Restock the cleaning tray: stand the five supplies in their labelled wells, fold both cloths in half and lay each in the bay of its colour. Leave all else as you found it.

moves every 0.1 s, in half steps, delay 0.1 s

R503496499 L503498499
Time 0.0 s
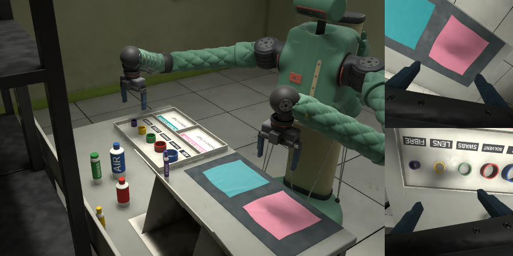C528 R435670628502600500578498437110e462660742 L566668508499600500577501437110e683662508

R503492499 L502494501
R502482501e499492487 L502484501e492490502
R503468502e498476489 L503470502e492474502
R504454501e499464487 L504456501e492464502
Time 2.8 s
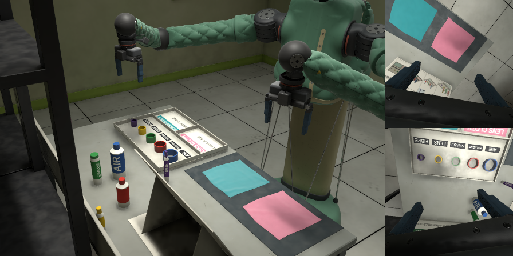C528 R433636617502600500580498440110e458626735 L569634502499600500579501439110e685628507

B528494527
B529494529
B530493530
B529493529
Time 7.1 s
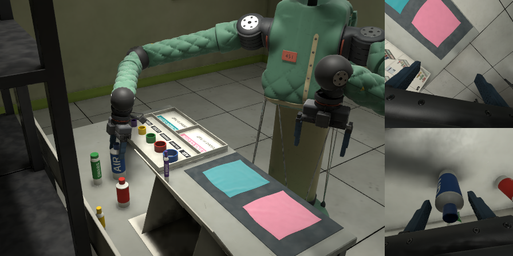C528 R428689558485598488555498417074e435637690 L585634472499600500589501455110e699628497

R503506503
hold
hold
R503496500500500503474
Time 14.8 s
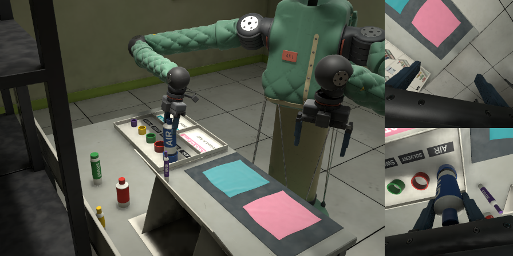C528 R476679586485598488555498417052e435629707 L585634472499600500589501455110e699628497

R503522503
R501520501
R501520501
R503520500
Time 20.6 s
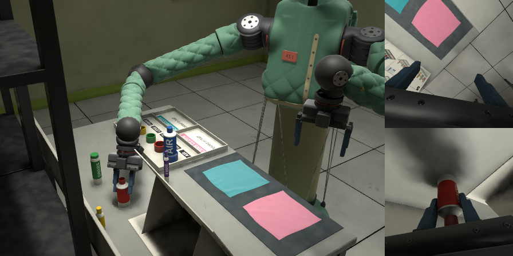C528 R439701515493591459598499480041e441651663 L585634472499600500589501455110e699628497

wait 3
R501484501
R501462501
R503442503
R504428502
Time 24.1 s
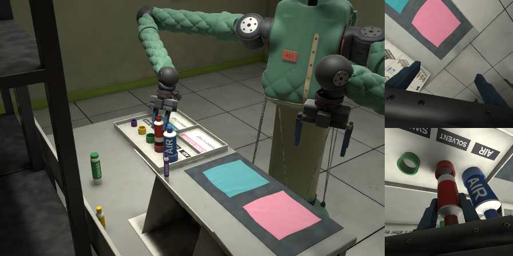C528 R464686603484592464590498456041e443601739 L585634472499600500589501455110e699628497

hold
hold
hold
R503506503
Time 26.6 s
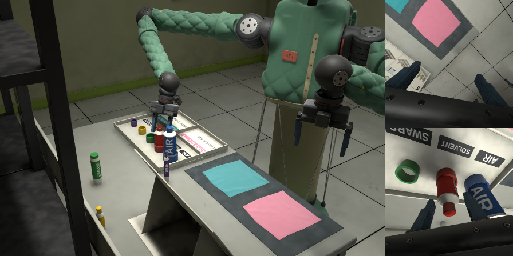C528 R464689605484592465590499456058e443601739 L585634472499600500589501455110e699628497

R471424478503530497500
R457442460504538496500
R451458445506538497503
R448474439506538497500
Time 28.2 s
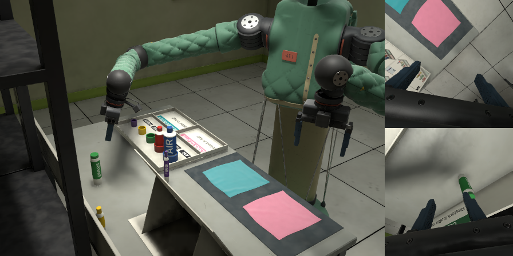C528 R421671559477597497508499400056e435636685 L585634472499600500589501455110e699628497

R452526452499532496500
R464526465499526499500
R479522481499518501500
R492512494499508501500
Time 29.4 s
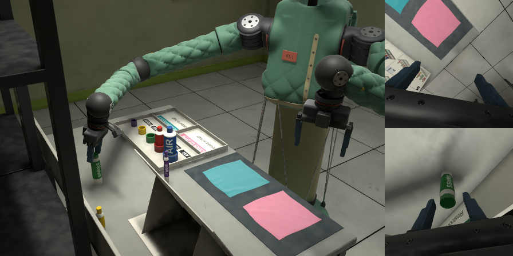C528 R410687546480598503480499402056e438644668 L585634472499600500589501455110e699628497

R504532502
R504520502
R504510499
R503504497
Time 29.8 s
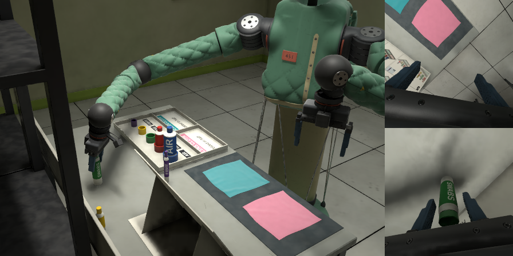C528 R411695546480598503480499402056e439647669 L585634472499600500589501455110e699628497

hold
R501496501
R501494501500500500474
hold
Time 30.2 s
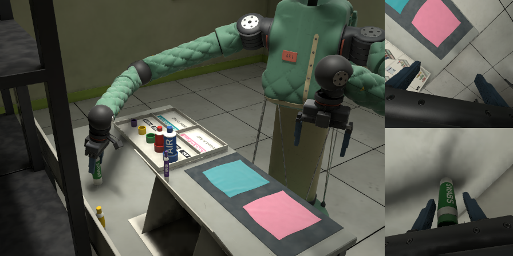C528 R411697546480598503480499402056e439648668 L585634472499600500589501455110e699628497

hold
hold
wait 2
R503492503
R504474504
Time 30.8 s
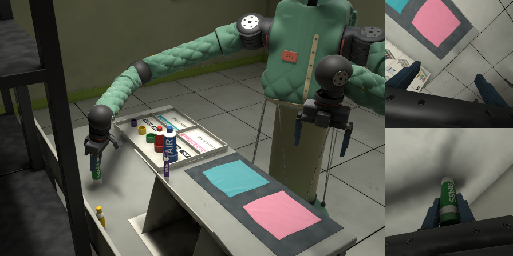C528 R411696546480598503480499402031e439647668 L585634472499600500589501455110e699628497

R503452506
R504432502
R506422500
R504432502
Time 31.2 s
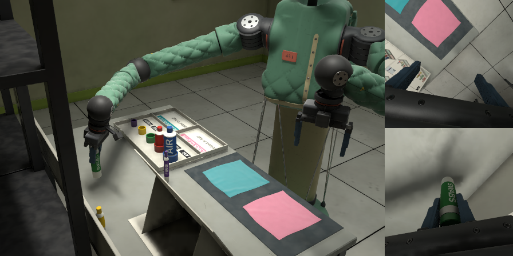C528 R411686546480598503480499402031e438644669 L585634472499600500589501455110e699628497

R501448501
R501472501
R501488501
hold
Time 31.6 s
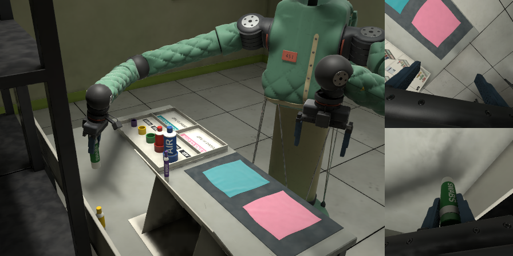C528 R411678546480598503480499402031e437641668 L585634472499600500589501455110e699628497

hold
hold
hold
R503494500
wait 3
R515490522500502500500
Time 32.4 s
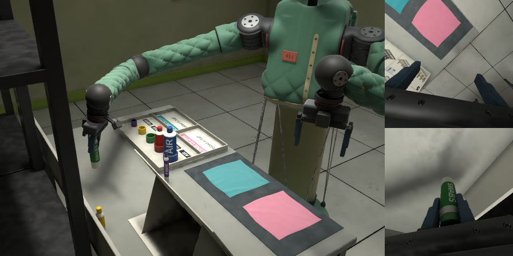C528 R411677546480598503480499402031e437641668 L585634472499600500589501455110e699628497

R527486543500506500500
R540484569500508500500
R550484585500508500500
R555486597500508500500
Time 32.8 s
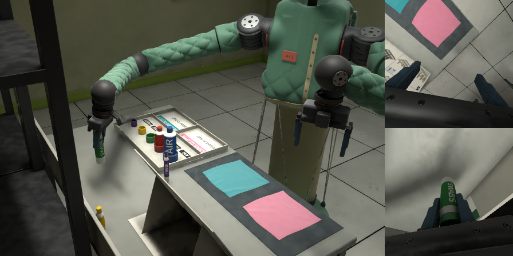C528 R416676554480598504477499403031e436639677 L585634472499600500589501455110e699628497

R556488601500508500500
R553494598500510500500
R552498596501510499500
R555498594501510499500
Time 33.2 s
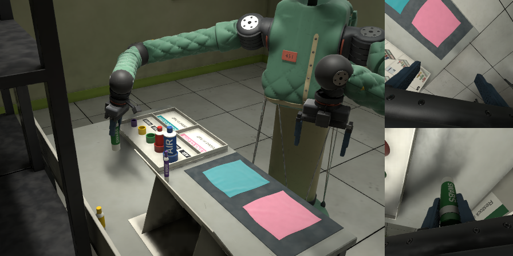C528 R427674575479598504471498404031e435633697 L585634472499600500589501455110e699628497

R558494594501510499500
R558496597500510500500
R553498598500508500500
R552502596500508500500
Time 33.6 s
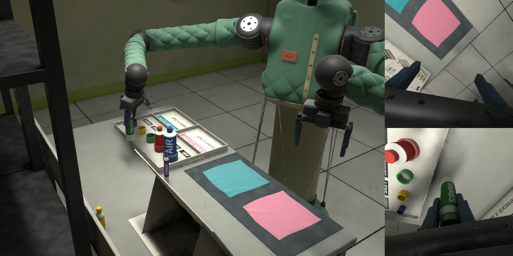C528 R438674595479598506464498407031e436622716 L585634472499600500589501455110e699628497

R554506595501510499500
R552516588501510499500
R548524581500508500500
R535530558499506499500
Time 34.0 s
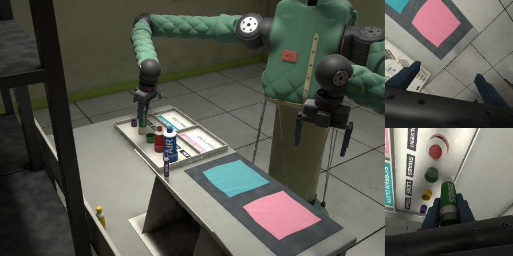C528 R448676615479598508458498409031e441606733 L585634472499600500589501455110e699628497

R522528535500504497500
R509518516
hold
hold
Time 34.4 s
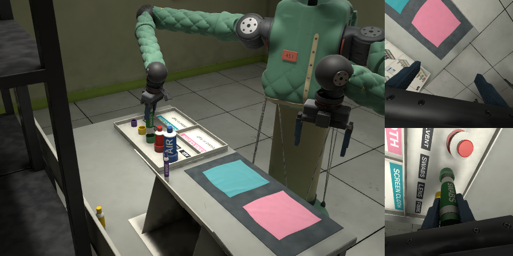C528 R453682623480598508456498410031e443599738 L585634472499600500589501455110e699628497

hold
R506504500
R507514499
R507522499
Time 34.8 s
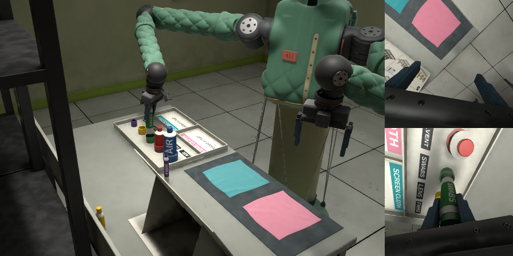C528 R453683623481598508456499410031e443599738 L585634472499600500589501455110e699628497

R504524502
R503524503
R503524503
R504524502
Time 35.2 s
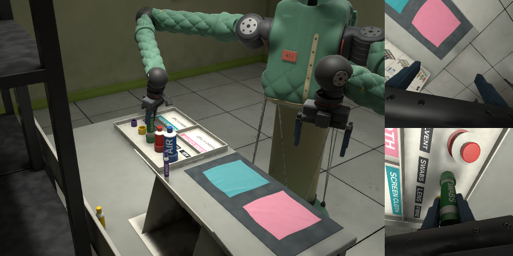C528 R453689623481598508456499410031e442602737 L585634472499600500589501455110e699628497

R503524500
R501514501
R501502501
hold
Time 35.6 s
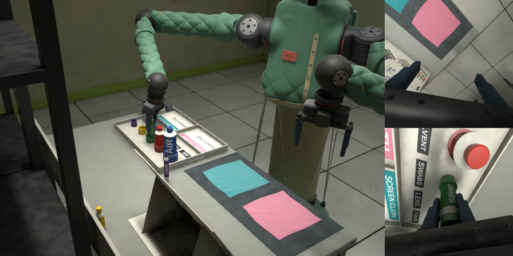C528 R454694623481598508456499410031e442604736 L585634472499600500589501455110e699628497

hold
R501498501500502500518
hold
hold
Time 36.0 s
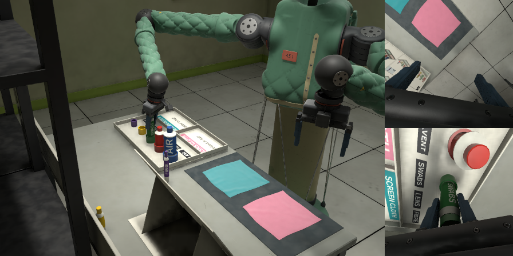C528 R454694623481598508455498411046e442604736 L585634472499600500589501455110e699628497

hold
R501484501
R503464500
R501438499
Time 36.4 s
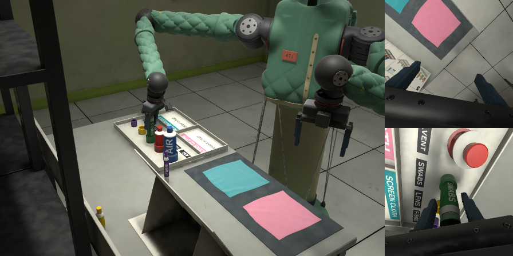C528 R453692623481598508455499411049e442603736 L585634472499600500589501455110e699628497

R501416499
R489420488500508500500
R467442468499522499500
R452466449497532494500
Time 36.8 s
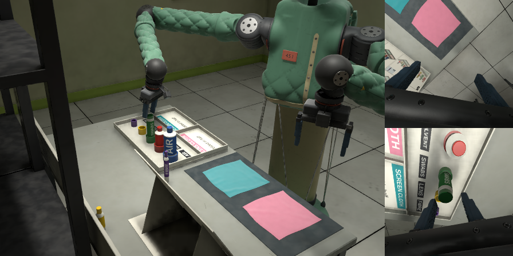C528 R452677621481598509451498413049e443599738 L585634472499600500589501455110e699628497

R451478442497536494500
R455480438496538496500
R458480432494538497500
R464480430496538498500
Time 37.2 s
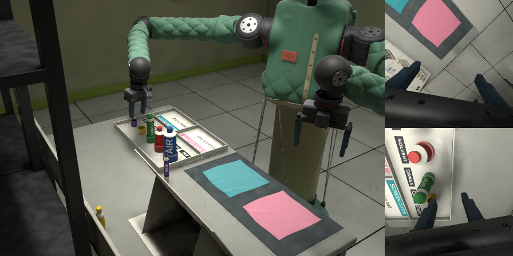C528 R441673608488599510430499429049e439611729 L585634472499600500589501455110e699628497

R471482428496538498500
R474486426496536498500
R477488423493538498500e489560412
R480490423493538498500e491554412
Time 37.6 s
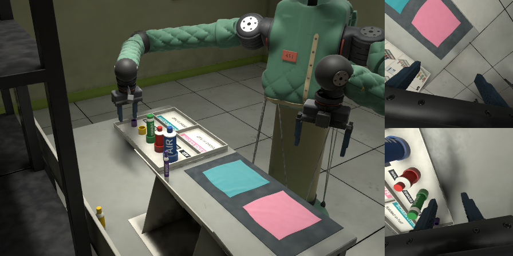C528 R435670591493599510413499451049e436625714 L585634472499600500589501455110e699628497

R480492423494536500500e494554409
R481498422494536500500e497552407
R481498419494538500500
R480498417493538501500
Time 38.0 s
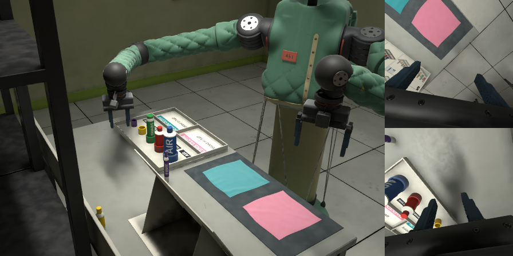C528 R430669574497600507403499477049e435634697 L585634472499600500589501455110e699628497

R481500416493538501500
R484502416493536501500
R487506416493536501500
R489506415494538503500
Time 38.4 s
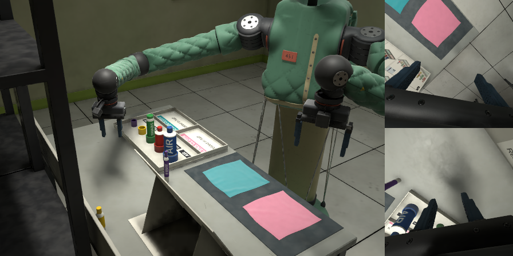C528 R426670555499600503400499505049e436641680 L585634472499600500589501455110e699628497

R490506416493538504500
R494506415493536504500
R496510416493536504500
R497510412493538504500
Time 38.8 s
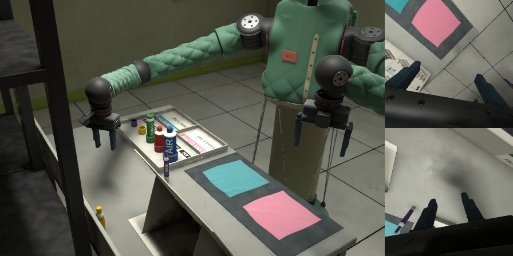C528 R424672537498600500405499532049e439646663 L585634472499600500589501455110e699628497

R497512415493538504500
R501512417494536505500
R504512417494536505500
R505514418494538505500
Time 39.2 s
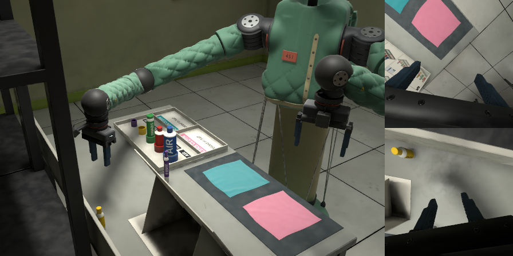C528 R423676518496600496418498557049e444649646 L585634472499600500589501455110e699628497

R504516422494538505500
R505520421496538507500
R506522415496538507500
R511524413496528507500e554506397
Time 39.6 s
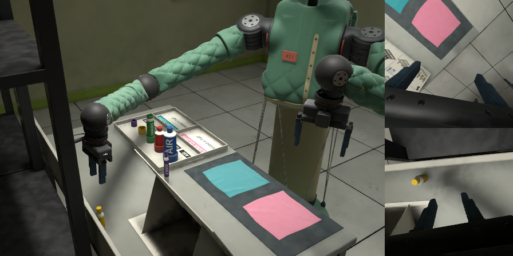C528 R424680501491600495437498577049e450650630 L585634472499600500589501455110e699628497

R517528413496516504500
R519526424
R513516447
R511512468
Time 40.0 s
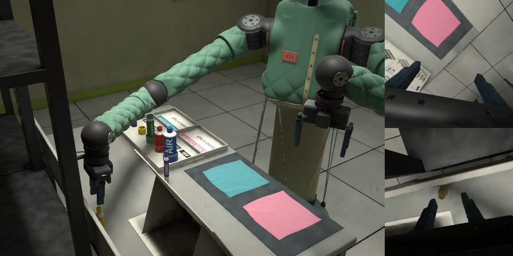C528 R427686483489599495446499584049e460650613 L585634471499600500589501455110e699628497

hold
hold
R500496503500500500500
hold
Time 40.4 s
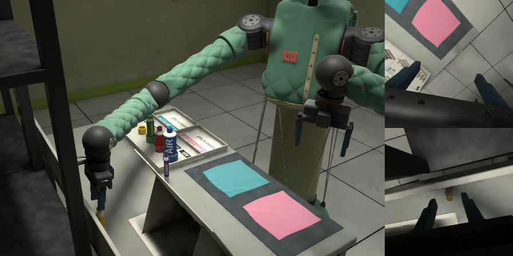C528 R428688481489599494445499584049e462649609 L585634472499600500589501455110e699628497

hold
R503516503
R506538503
R503554503
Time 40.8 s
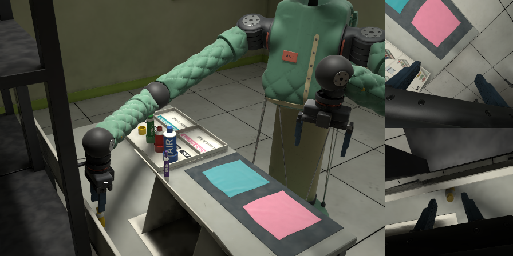C528 R428690480489599495445498584049e462650608 L585634472499600500589501455110e699628497

R500556500
R501548501
R504534502
R503520503
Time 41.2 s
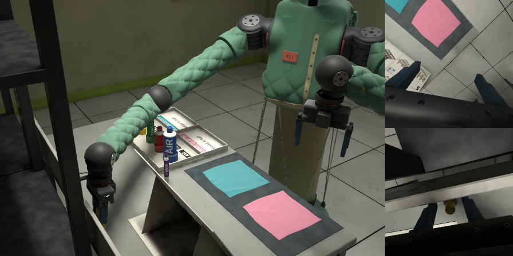C528 R428702480489599495445498584049e464654608 L585634472499600500589501455110e699628497

R501510501
R501504501
hold
hold
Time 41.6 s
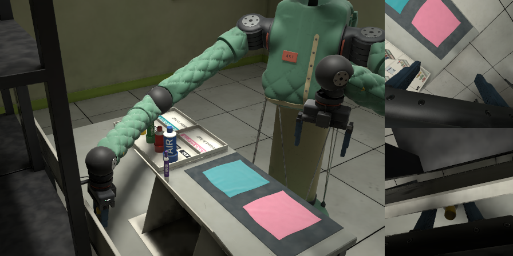C528 R428705480489599495445498584049e465655608 L585634472499600500589501455110e699628497

R501496501500500500473
hold
hold
hold
hold
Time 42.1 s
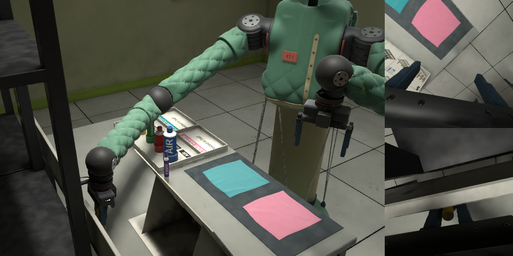C528 R428705480489599495445498584026e465655608 L585634472499600500589501455110e699628497

hold
R500496503500500500496
hold
R500484503
R500466503
R500442503
R501426504
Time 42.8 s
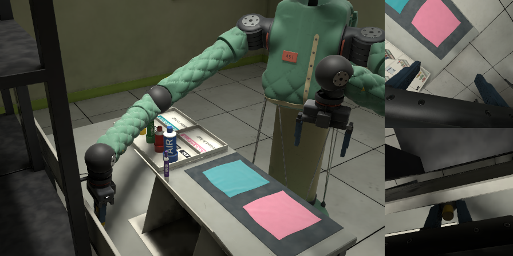C528 R428700480489599495445498584025e464654609 L585634472499600500589501455110e699628497

R503426503
R504442502
R503462500
hold
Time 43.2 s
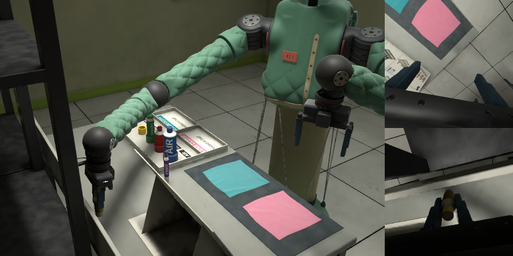C528 R428687480489599495445498584025e462649609 L585634472499600500589501455110e699628497

hold
hold
hold
hold
hold
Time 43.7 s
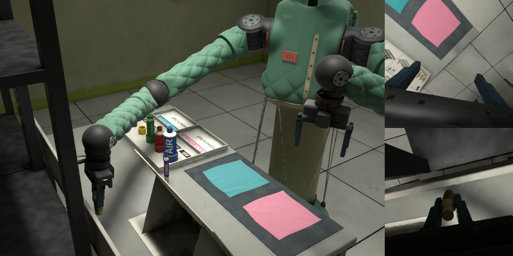C528 R428686480489599495445498584025e462648608 L585634472499600500589501455110e699628497

R501496504
hold
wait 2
R495486524e504506499
R490476551
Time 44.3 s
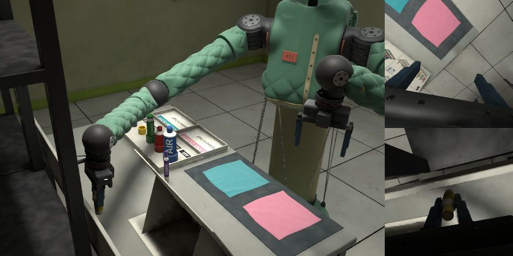C528 R428686481489599495445498584025e461648609 L585634472499600500589501455110e699628497

R483468582500498500500
R486462599500492500500
R485466610499482499500
R488468613500472497500
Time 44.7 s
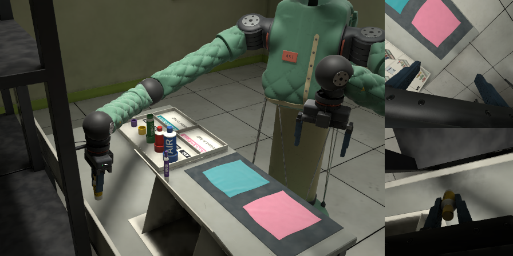C528 R425681496488599494443498582025e454651624 L585634472499600500589501455110e699628497

R492474614501466499500
R496478610501466499500
R501480612501464499500e474500598
R503482612500464497500
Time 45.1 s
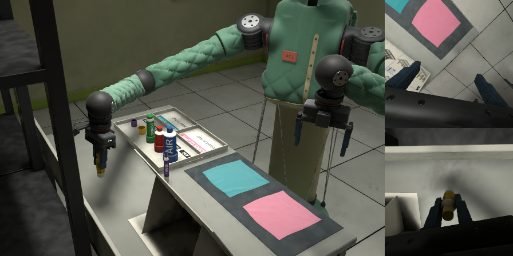C528 R423676519490599492426498568025e444650648 L585634472499600500589501455110e699628497

R505482613501464499500
R501482612501464499500
R502486613501464499500
R505490613499464499500
